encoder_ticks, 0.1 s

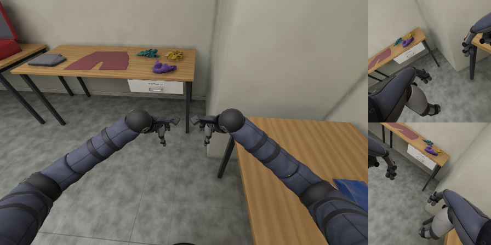R joints 41 28 -45 111 28 -86 52, 549 -88 188, -1 16 -99, 100 5 0, 66, tips 15 6 124, 24 88 125, 7 87 125, -10 41 66, -21 39 59. L joints 46 31 -52 110 31 -83 57, 549 80 186, -1 -16 -99, -100 5 0, 66, tips 15 -7 125, 24 -87 125, 6 -87 125, -10 -40 66, -22 -39 60. Torso joints 773. Base. Head 0 45. Camera 133 0 687, 71 0 -71, 0 -100 0
2511,2367,1532,3307,2365,1075,2639,66,15,6,124,24,88,125,7,87,125,-10,41,66,-21,39,59,2568,2397,1452,3301,2397,1106,2701,66,15,-7,125,24,-87,125,6,-87,125,-10,-40,66,-22,-39,60,773,0,0,2048,2047,2561

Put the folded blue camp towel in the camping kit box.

2511,2367,1532,3310,2364,1074,2640,66,15,6,124,24,88,126,7,86,125,-10,41,67,-21,39,59,2568,2397,1452,3304,2396,1105,2702,66,15,-6,125,24,-88,125,6,-87,125,-10,-40,66,-21,-39,60,773,57,0,2048,2047,2561
